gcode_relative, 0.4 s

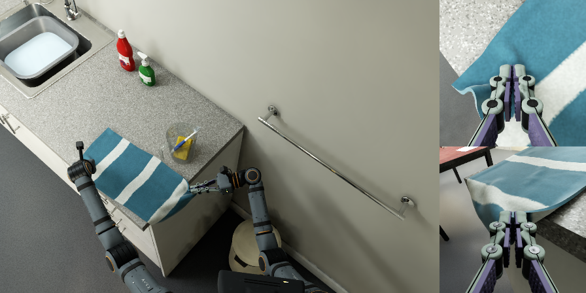R 579 128 21, -8 98 -19, 98 5 -18, 2. L 720 543 23, 60 8 -80, 14 -99 0, 1. Camera -105 162 1505, 50 -8 -86, -9 -100 5

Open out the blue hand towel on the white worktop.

T1 G91 G1 X4.3 Y7.0 Z0.2 A-0.9 B0.4 C1.6 S0.0
T2 G91 G1 X6.8 Y6.1 Z-2.4 A0.7 B-1.6 C1.3 S5.2
